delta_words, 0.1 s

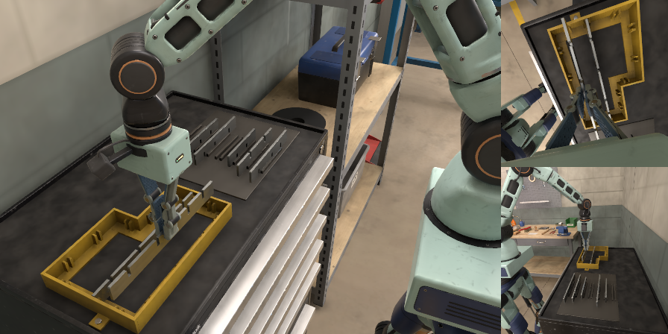R -144 526 537, 0 100 0, -88 0 48, 4. Base. Camera 604, -1 61 80, 100 1 0

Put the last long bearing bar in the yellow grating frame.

R down 7 near 3 ccw 1 close 4
